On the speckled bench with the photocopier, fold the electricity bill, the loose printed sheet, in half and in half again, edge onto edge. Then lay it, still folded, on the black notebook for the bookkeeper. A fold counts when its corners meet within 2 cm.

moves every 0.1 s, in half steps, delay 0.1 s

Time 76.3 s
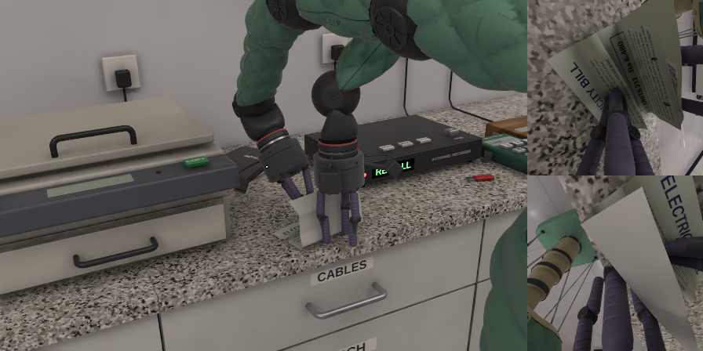C522 R527612448504600494441507580040e585489435 L516611463541579454552439441002e511509423

hold
R502498501
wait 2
L504504497
L503504499
L498502504
L495502511
L488502519502498501500
L485500526504498502500
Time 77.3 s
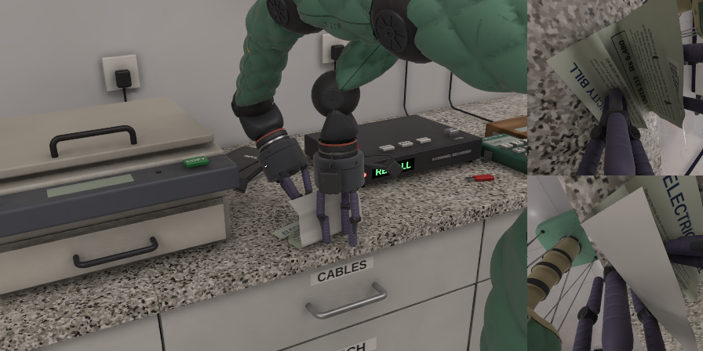C522 R527612448504600494441507580040e585489435 L515610464541579454552438441002e512511424

L481500529504498504500
L481500529504498504500
L484500523
L488500519
hold
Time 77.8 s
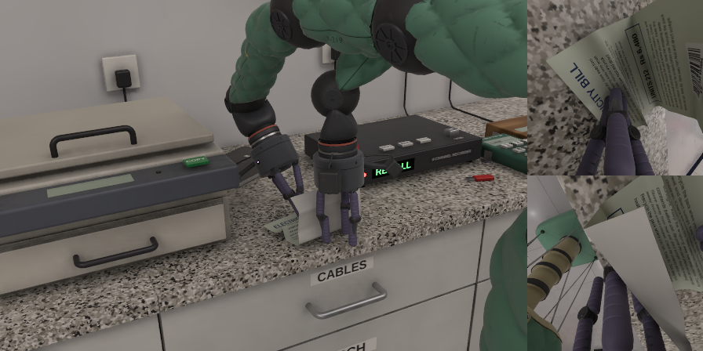C522 R527612448504600494441507580040e585489435 L511611469540580456554440441002e513516425

hold
hold
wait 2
R504490497 L503500499
R504478496500500500504
R505458494498500504500
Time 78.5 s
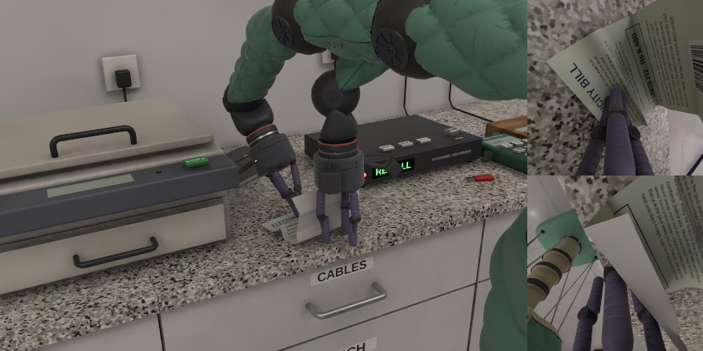C522 R527611448504600494441507580040e585488435 L511611470540580456554441441002e513517425

R508438493498500508514
R510418494498500517500
R509406496499502524528
R504404500502500528500
R499410506503500529509
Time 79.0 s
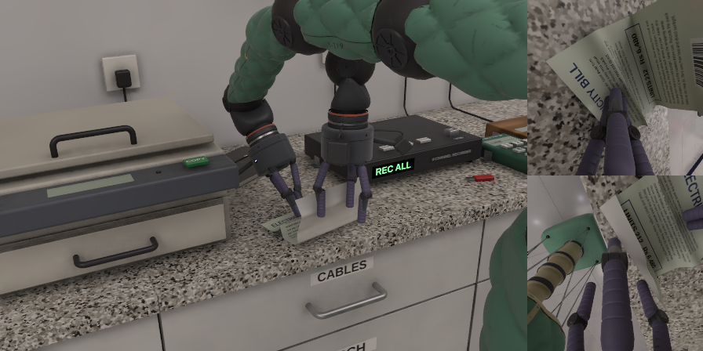C522 R528596447492600494440500580068e594475433 L511611470540581456554441441002e513517425

R497426510506500523500
R495446509506500519500
R497468505
R499484502
hold
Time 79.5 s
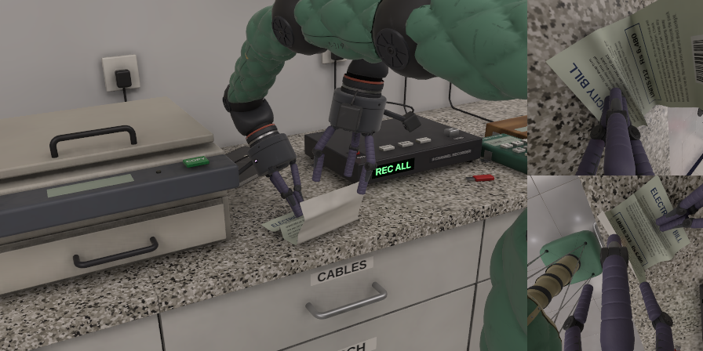C522 R527586449481598497441490580074e601467432 L511611470540581456554441440002e513517425

hold
hold
R501506503500500500496
R500518504499500497488
R498536508496500494500
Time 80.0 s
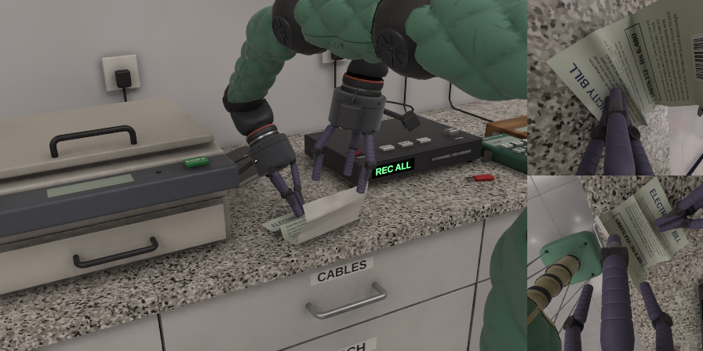C522 R527586449481598497441490580072e601468432 L511611470540581456554441440002e513517425

R497548510495500493480
R499552506496500491500
R500550504496500494484
R502540501498500495500
R503528499
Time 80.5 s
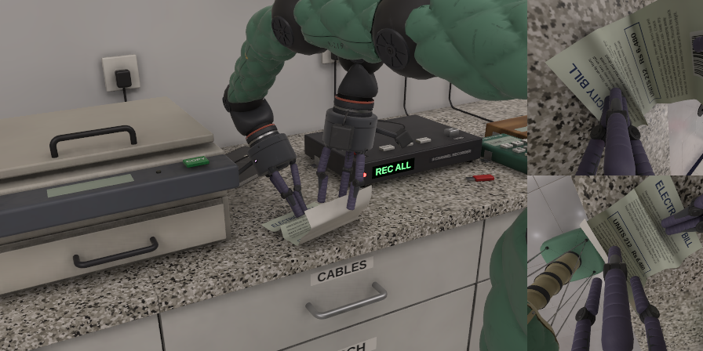C522 R526597451486599494440496580038e595476435 L511611470540581456554441440002e513517425

R503514499
hold
hold
R503498499500500500484
hold
R503498499
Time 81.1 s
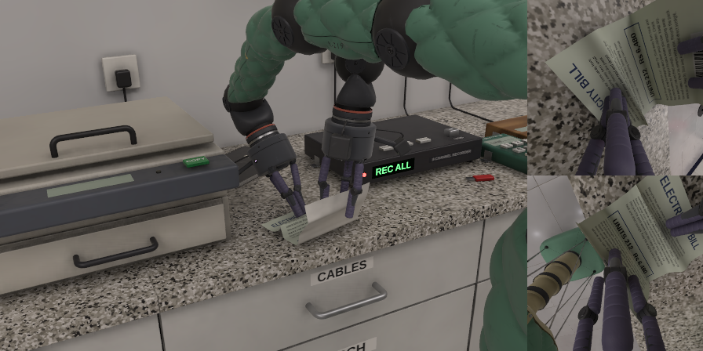C522 R526599451487599494440497580038e595477436 L511611470540581456554441440002e513517425

hold
hold
hold
R503498499500500500493
hold
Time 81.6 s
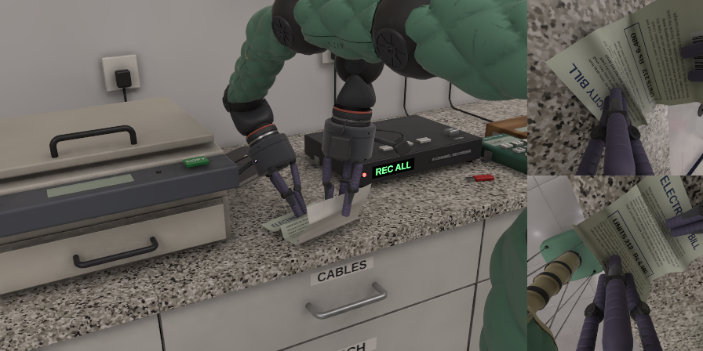C522 R526599451487599494440497580016e595477436 L511611470540581456554441440002e513517425

hold
hold
R503496499500500500493
R503498499
hold
hold
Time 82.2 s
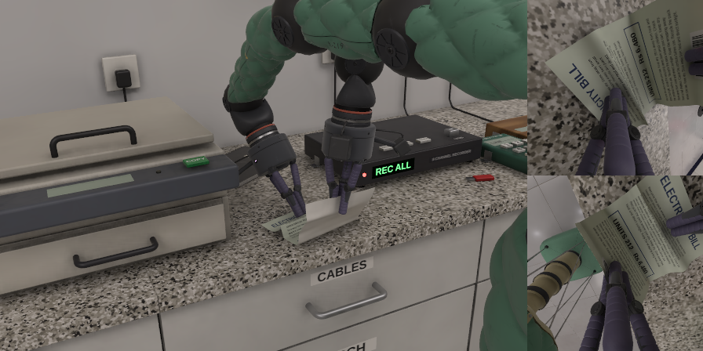C522 R526599451487599494440497580007e594478436 L511611470540581456554441440002e513517425

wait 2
R504498497
R504498496506502501500
R508498493513502505500
R512498486525502508500
R514496480533504510500
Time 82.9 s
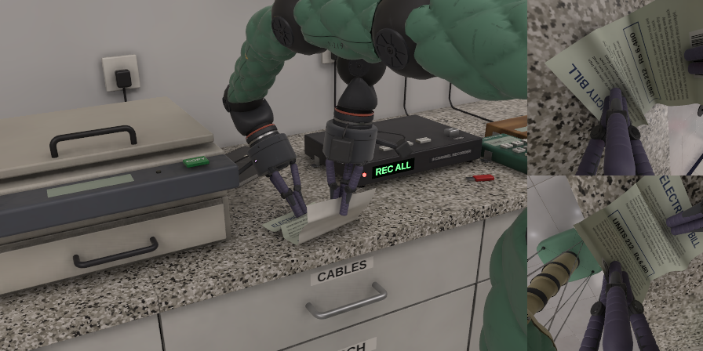C522 R527599450485599500441491580007e595476434 L511611470540580456554441441002e513517425

R517496475538504513500
R517496475540504514500
R518496473542504514500
R516496472542504514500
R515496474544506515500
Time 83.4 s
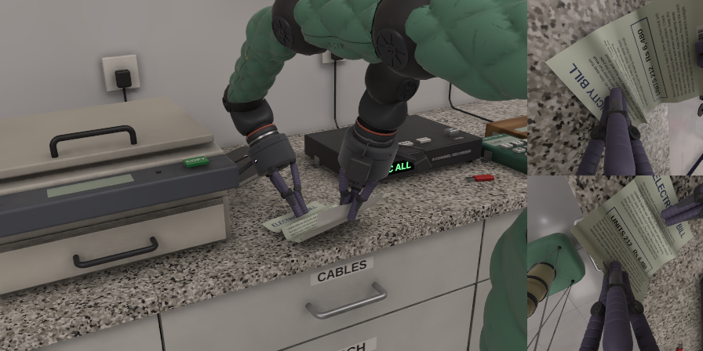C522 R530599445478594527445465576007e600475421 L511611470540580456554441441002e513517425

R514496476542506514500
R514496480537504512500
R513494484527504509500
R507494490517502506500
hold
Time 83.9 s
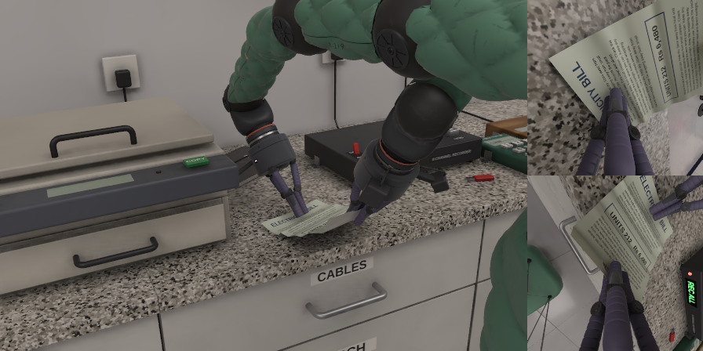C522 R532599441472583549451444567007e604480410 L511611470540581456554441440002e513517425

hold
hold
hold
hold
hold
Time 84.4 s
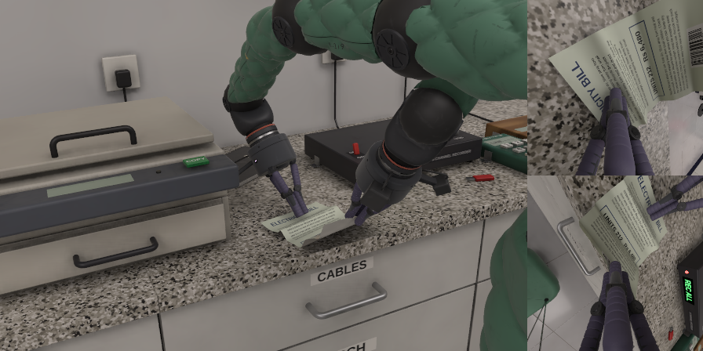C522 R532599441472582550451443566007e604481409 L511611470540581456554441440002e513517425

hold
R504496497500500500513
hold
R503498499
R500504504502500501514
R495512509504500504500
R495518511506500505511
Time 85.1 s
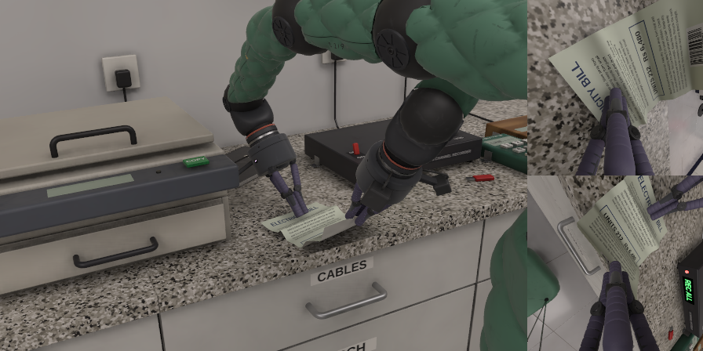C522 R532599441471582550451443566017e604482409 L511611470540581456554441440002e513517425

R495520511506500505500
R495516509504500504485
R496510507
R498504504
R499500502502500501500
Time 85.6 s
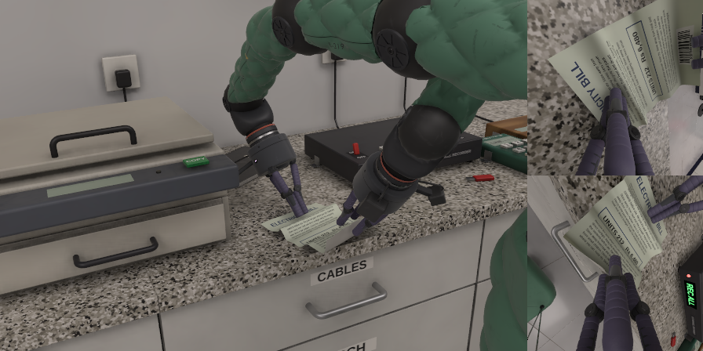C522 R530603444469579553453439564022e603486409 L511611470540581456554441440002e513517425

hold
R503498499 L504494497
L504488497
L504478496497498496500
L509468491494498495500
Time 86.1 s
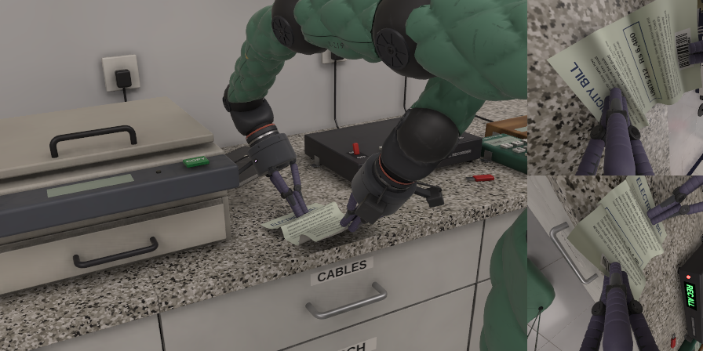C522 R530603444469579553453439564005e603486409 L511610470540581456554441440002e513516425

L513466482488494487500
L520472474484490483500
L522480471480490481500
L518486473482490482500
L513490482
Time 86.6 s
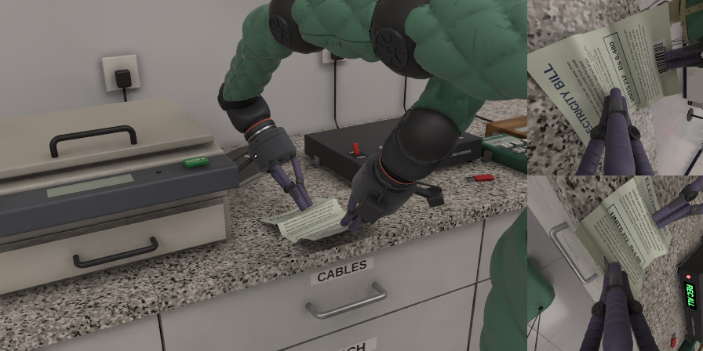C522 R530603444469579553453439564005e603486409 L513605467550572452551431449002e512519425

hold
hold
L504496497498500499500
hold
hold
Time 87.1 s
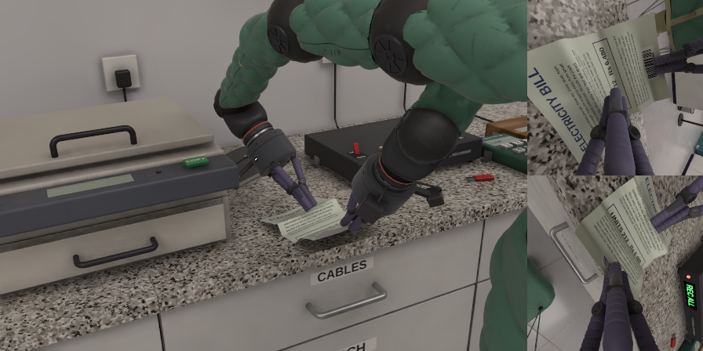C522 R530603444469579553453439564005e603486409 L514604465553568450549427453002e511520425

hold
L503498499
L503498504
L502500510
L501502512
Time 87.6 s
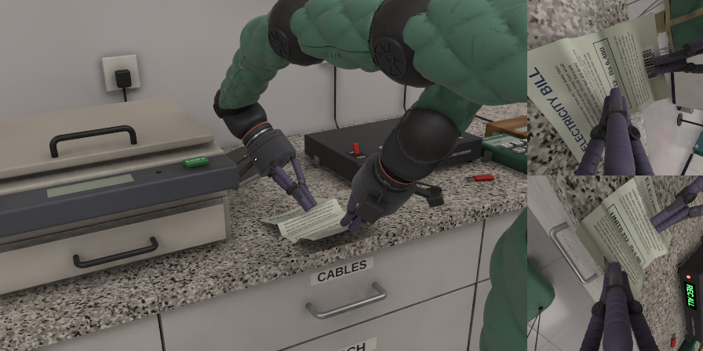C522 R530603444469579553453439564005e603486409 L514605466554568450549427453002e512522425

R503496499 L499506511
L502512505
R504494497502500501500 L502514501
R505494498504500502500 L503516499
R505494498 L504516497
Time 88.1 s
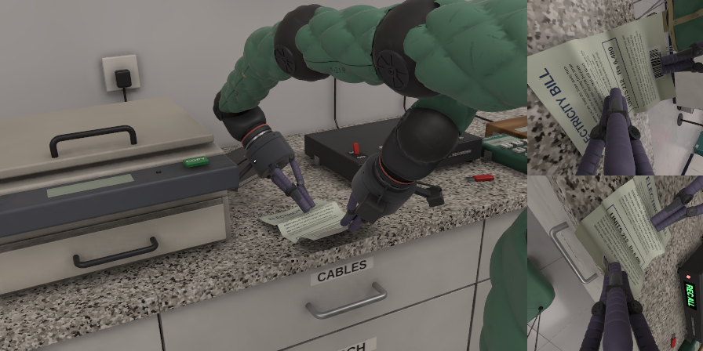C522 R530603444469579554453438563005e603486409 L514607468554568450549427453002e514528426

R504492500504500504500 L504516497
R502486501506500505500 L504514497
R500480504510500507500e504500497 L504510497
R498470508512500511500e503494499
R494460512516500513500e500488500
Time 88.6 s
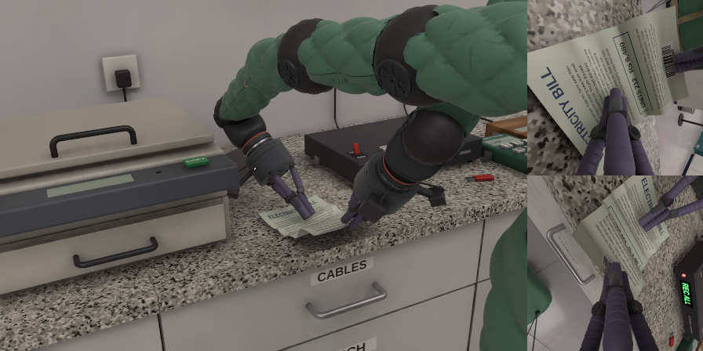C522 R530601444467575557455434561005e604486408 L513610468554568450549427453002e514531426

R490454515520500514500e504492496
R489452517521500515500e502492496
R489456517521500515500e498494499
R489458517520500514500e498500499
R490464515518500513500e500500500
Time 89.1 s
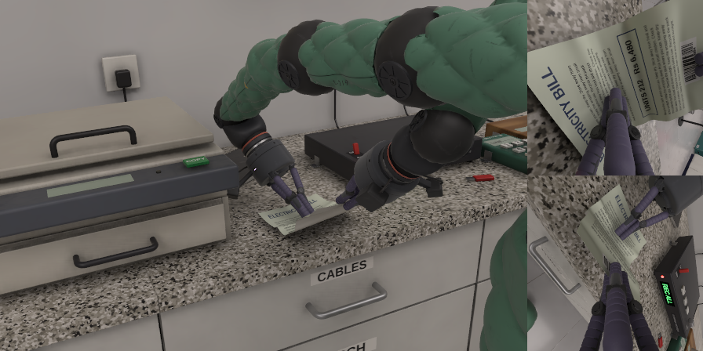C522 R528593447460563566462423551005e605484407 L514610468553568450549427453002e514531426

R492470512514500512500
R495476509
R497484505506500505500
hold
R502494501
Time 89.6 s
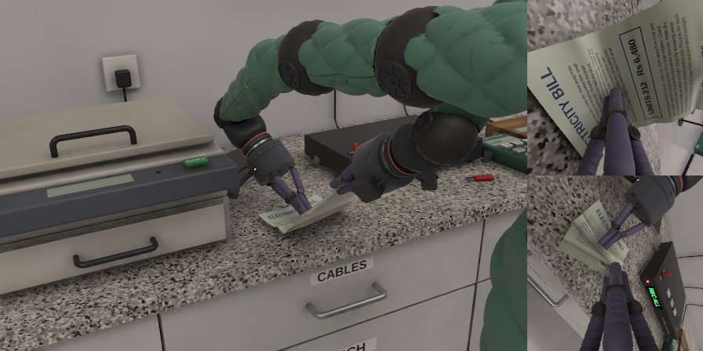C522 R526588450456555571467417545005e605484407 L514610468554568450549427453002e514531426

R503496499502500501500
hold
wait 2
R504502497496500498500
R504508496492500494500
R509520491485500490500
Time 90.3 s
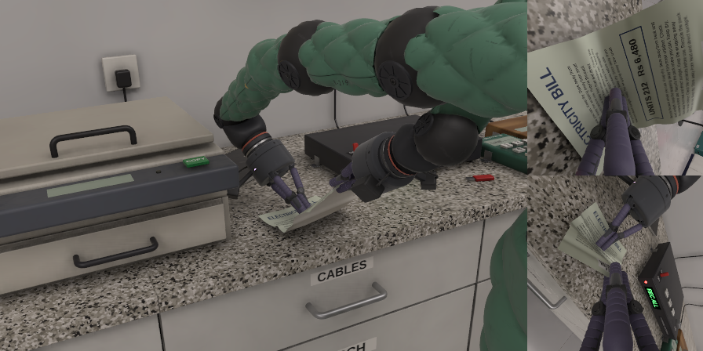C522 R526589450456555571467417545005e605484407 L514610468554568450549427453002e514531426

R511530488479500485500
R514538485474500480500
R513542484471500478500
R512536486474500480500
R511528488479500485500
